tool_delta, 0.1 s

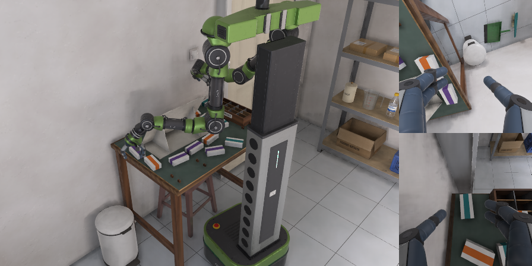R 24 1158 2410, 38 80 47, 77 0 -63, 69, tips 0 -44 145, 12 43 146, -12 42 146. L -363 1211 1610, -12 98 13, -94 -7 -34, 65, tips 0 42 146, 12 -40 146, -12 -40 147. Base. Camera 2168, 0 55 83, 100 0 0

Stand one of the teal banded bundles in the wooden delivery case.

R482499524500500500501t500500500i500500500m500500500 L504498529500500500501t500500500i500500500 B500500500
